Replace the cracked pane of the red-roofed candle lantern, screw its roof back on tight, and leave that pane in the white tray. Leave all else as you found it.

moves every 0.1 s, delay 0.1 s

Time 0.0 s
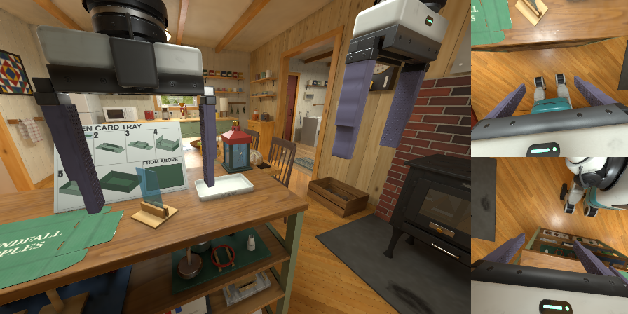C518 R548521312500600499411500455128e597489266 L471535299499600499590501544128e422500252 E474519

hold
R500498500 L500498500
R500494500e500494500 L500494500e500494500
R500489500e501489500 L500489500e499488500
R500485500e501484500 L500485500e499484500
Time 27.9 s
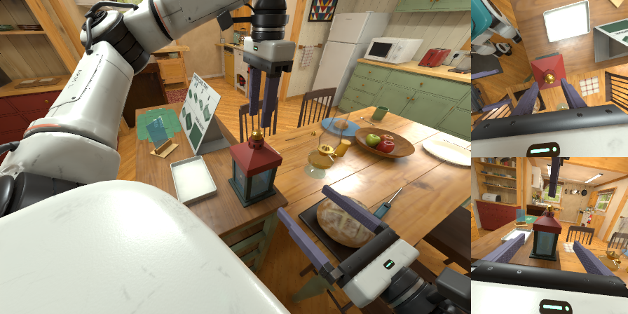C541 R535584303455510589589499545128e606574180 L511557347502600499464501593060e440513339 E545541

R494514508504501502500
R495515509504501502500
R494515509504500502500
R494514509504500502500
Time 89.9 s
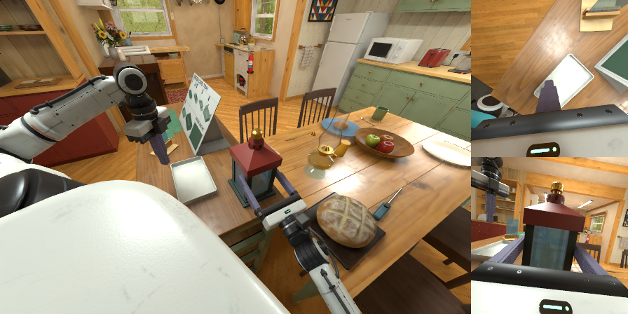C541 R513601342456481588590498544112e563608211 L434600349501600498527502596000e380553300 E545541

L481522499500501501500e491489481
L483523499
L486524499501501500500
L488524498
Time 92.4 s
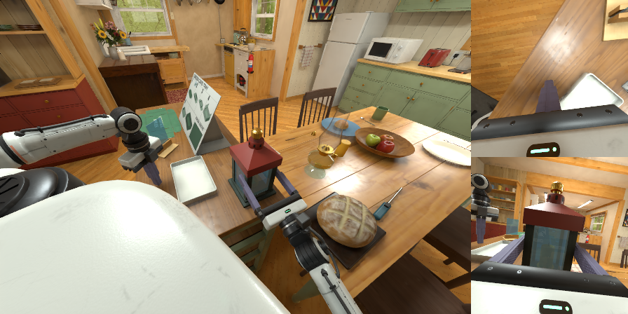C541 R513600342456481588590498544112e563608211 L421624348500600498533502594000e374549287 E545541

L504482503500503500500
L506480504500504500500e502502506
L507479505500504500540
L509477505500505500540
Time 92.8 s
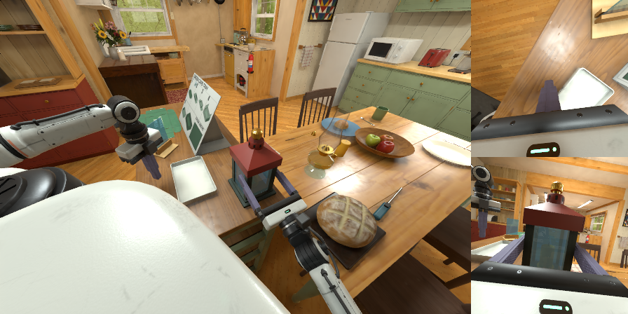C541 R513601342456481588590499544112e563609211 L423616349500600499538501593000e375549289 E545541

L512476505500505500540
L514477506500505500540
L515478506500505500540
L517478505500505500520
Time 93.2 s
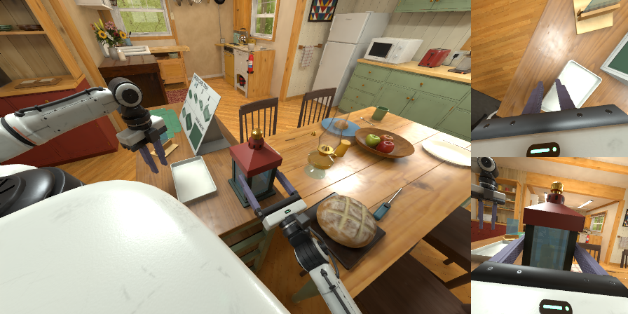C541 R513601342456481588590499544112e563608211 L428606351500600499545501589043e377548294 E545541

L518478504500505500500e509499520
L519479505499505500500
L519480506500505500500
L519480504500505500500
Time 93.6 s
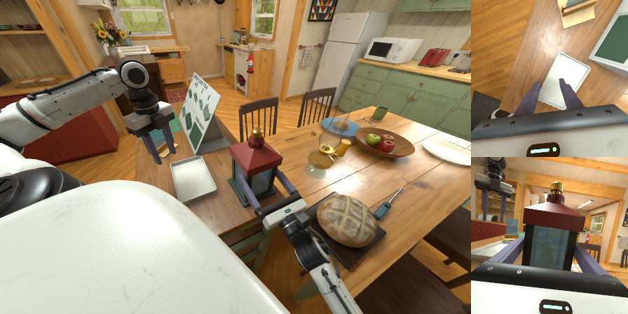C541 R513600342456482588590499544112e563608211 L436596353500600498552501586052e380546303 E545541

L519481502500505500500
L520481502500505500500
L520482502500505500500
L521483501500505500500
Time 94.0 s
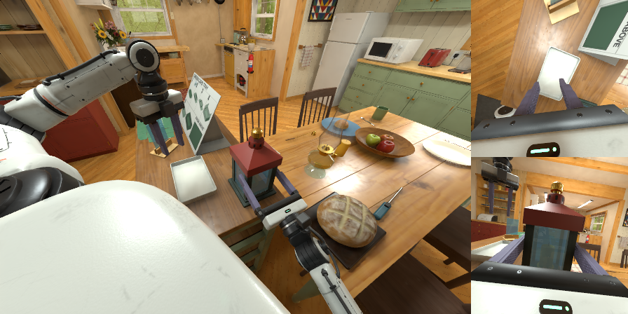C541 R513600342456482588590499544112e563608211 L445587355500600499558501581052e385544312 E545541

L521484501500504500500
L522484502500505500500
L522483502500505500500
L522483501500505500500
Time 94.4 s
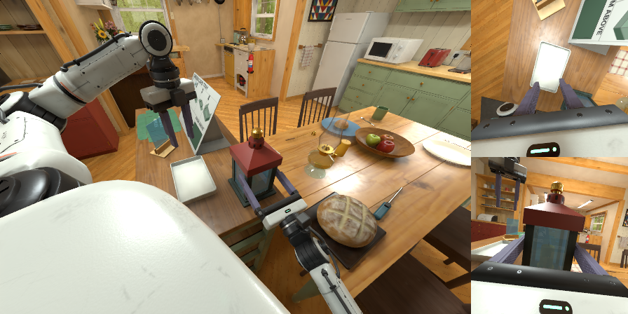C541 R513600342456481588590499544112e563608211 L454580355500600499564501577052e392541320 E545541

L523483499500505500500
L523483499500505500500e518488515
L524484499500505500500e518485512
L524485499500505500500
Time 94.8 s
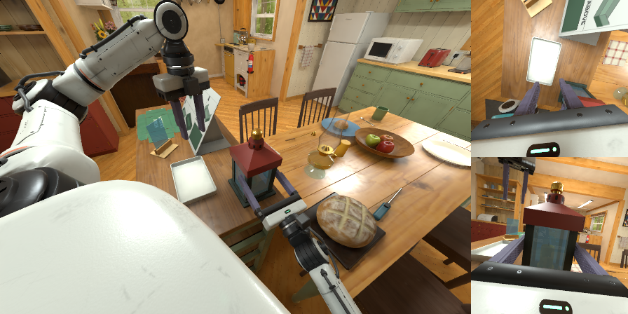C541 R513601342456481588590499544112e563609211 L465573355499600498570502572052e401538328 E545541

L524484499500505499500e520484511
L524486498500505499500
L524486498500505500500
L525488497500505500500
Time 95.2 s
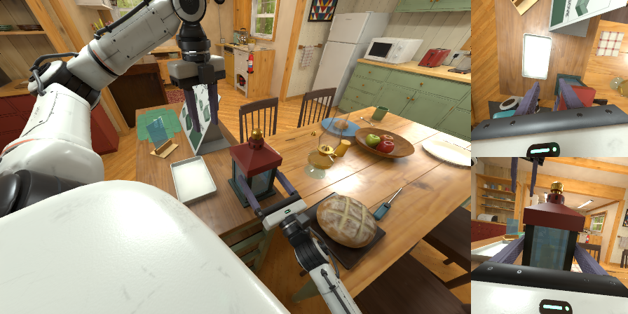C541 R513601342456481588590499544112e563608211 L475566354500600499575501566052e409531333 E545541

L525489497500505500500
L525490496500505500500
L526490495500505499500
L526492495500505499500e519486504
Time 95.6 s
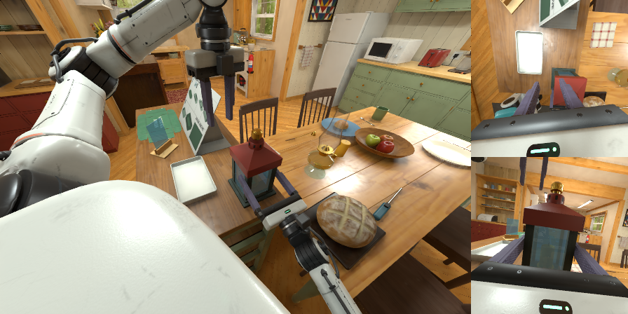C541 R513601342456481588590499544112e563608211 L487561353499600498580502560052e419526337 E545541

L526493495500505500500e518482501
L527494494500505500500
L527496494500505499500e519483500
L525500494500505499500
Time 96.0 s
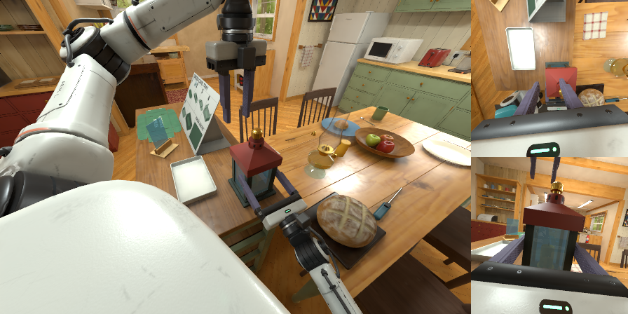C541 R513600342456481588590499544112e563608211 L498558350499600498584502554052e428519338 E545541

L523502494501504500500
L520505494500504500500
L517508495500503499500
L512509496500503499500
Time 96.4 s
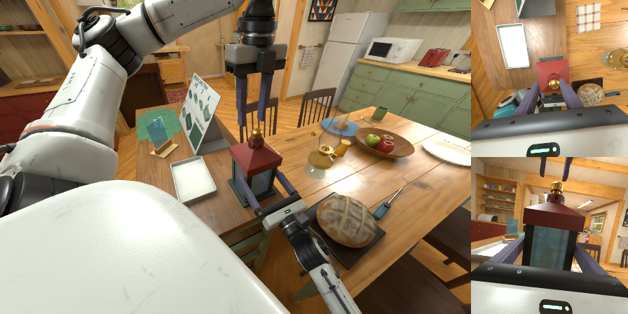C541 R513601342456481588590499544112e563608211 L508559347499600498588502548052e436515339 E545541

L508510497500503500500
L506509498
L503508499500501500500
L501507500
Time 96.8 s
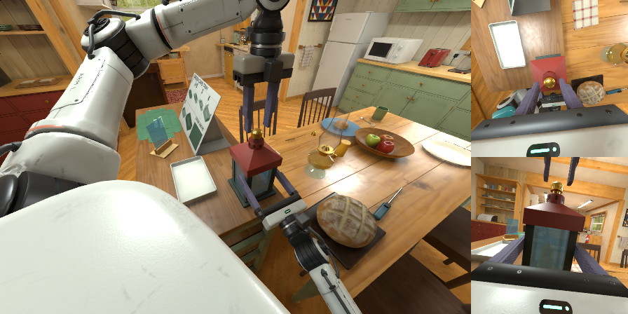C541 R513601342456481588590499544112e563608211 L512563346499600499589502545052e439515340 E545541

L500506500
L500506500e497499499
L500507500
L500507500
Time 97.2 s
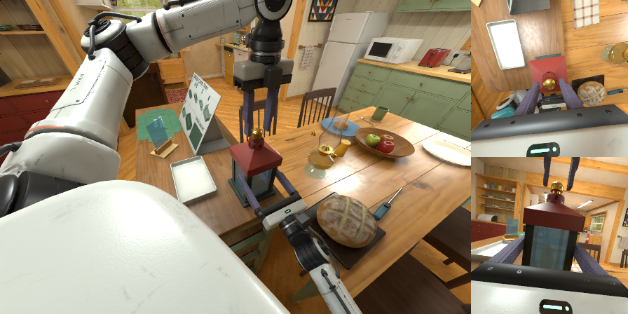C541 R513601342456482588590499544112e563608211 L512566346499600498589502545052e438516340 E545541

L500508500
L500507500
L500506500
hold
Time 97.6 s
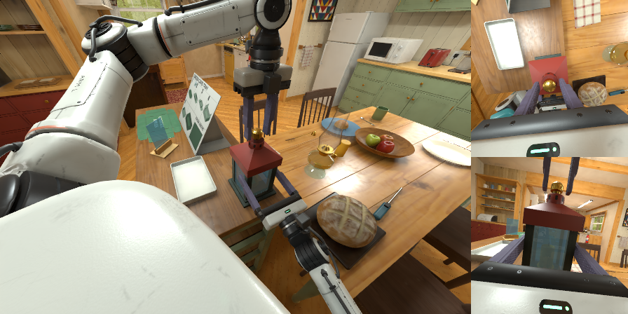C541 R513601342457482588590499544112e563608211 L512569346499600498589502545052e438517340 E545541

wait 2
L500500500500500500460
L500500500500500500460
L500500500500500500460
hold
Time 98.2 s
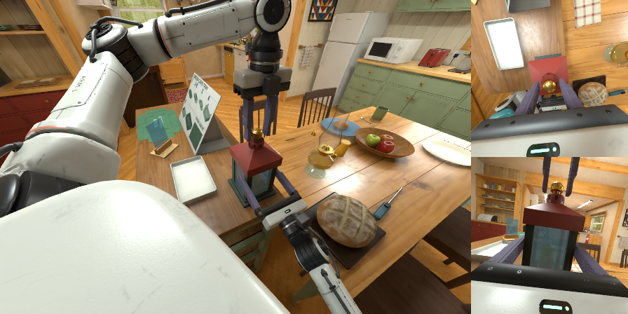C541 R513601342457482588590499544112e563608211 L512570346499600498589502545048e438517340 E545541

L501500500500500500463
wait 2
L501499500
L501497500
L501496500
L501495500
L501494499
L500494499
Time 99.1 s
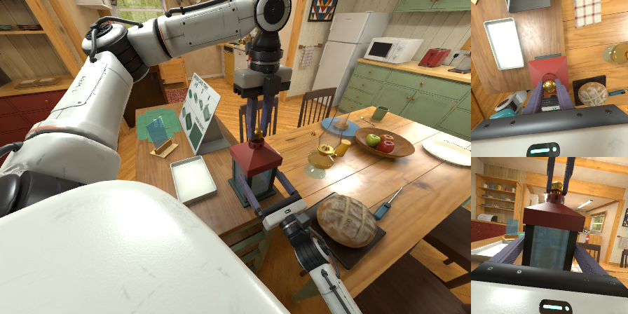C541 R513601342457482588590499544112e563608211 L512570346499600498589502545031e438517340 E545541

L500497500
hold
hold
hold
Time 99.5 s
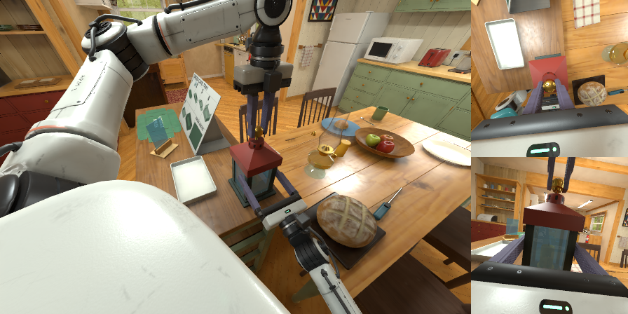C541 R513601342457481588590499544112e563608211 L512568346499600498589502545031e438517340 E545541

L500498500
L500497500
L500497500
L500498500
L500497500
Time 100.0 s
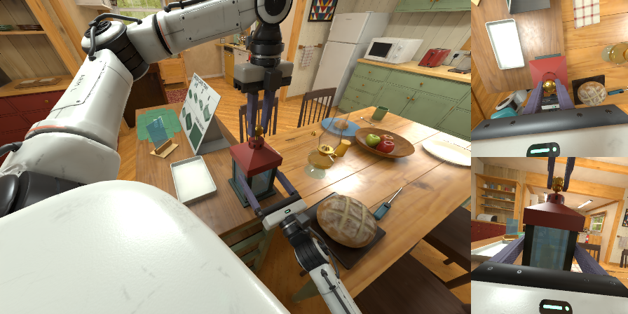C541 R513601342457482588590499544112e563609211 L512567346499600498589502545031e438516340 E545541

L500496500
L500496499
L500497499
hold
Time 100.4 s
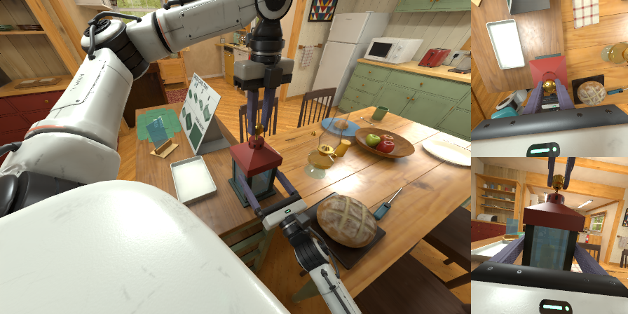C541 R513601342457482588590499544112e563608211 L512566346499600498589502545031e438516340 E545541

hold
hold
L500497500
L499494500
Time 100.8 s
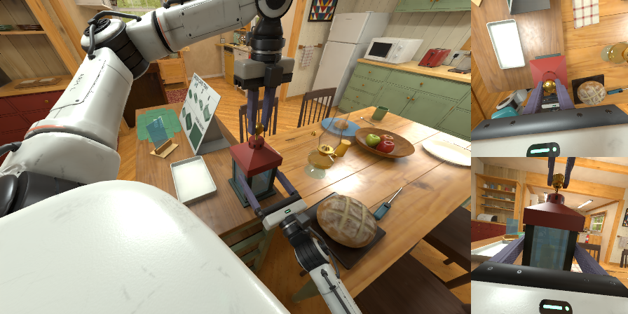C541 R513601342457482588590499544112e563608211 L512565346499600498589502545031e438516340 E545541

L498493501
L496494501
L492495502
L487496502
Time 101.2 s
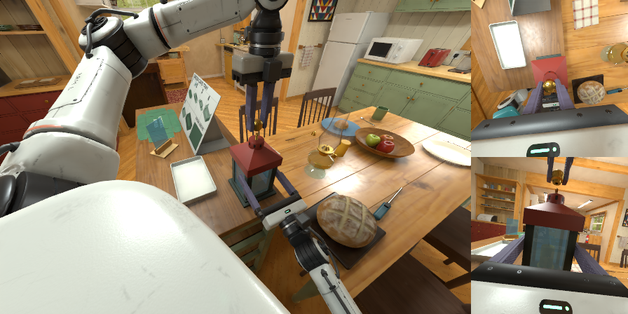C541 R513601342457481588590499544112e563609211 L510563346499600498589502545031e438515339 E545541

L482498502
L478500502
L474503503
L472505503
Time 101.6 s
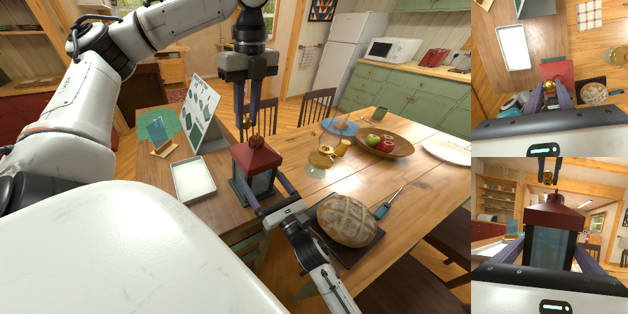C541 R513601342457481588590499544112e563608211 L502562347499600499589501545031e431517339 E545541

L472507502
L472508501
L471510501
L472511501
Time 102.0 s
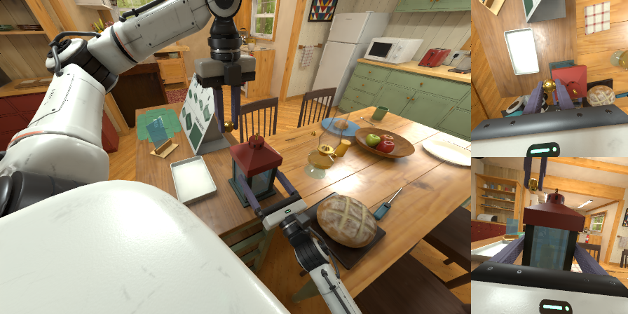C541 R513601342457482588590499544112e563608211 L489566348499600499589501545031e420523337 E545541

L473512501
L473513501
L472513502
L472513501
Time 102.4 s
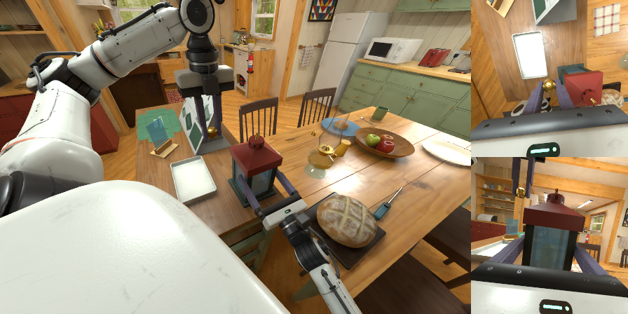C541 R513601342457482588590499544112e563608211 L477571349499600499589501545031e409530333 E545541

L473513501
L474513501
L475514500
L475516500
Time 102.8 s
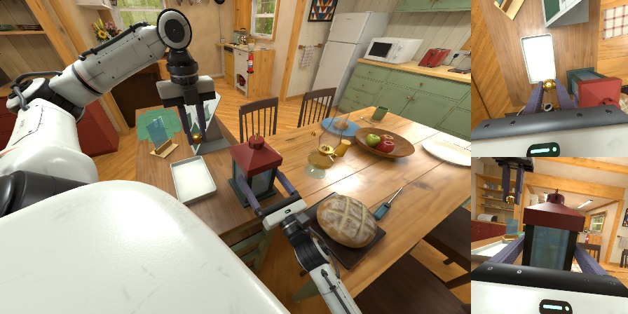C541 R513601342457482588590499544112e563608211 L465577349499600498589501545031e400537327 E545541

L475516499
L475515499
L475516500
L476517500e486518481
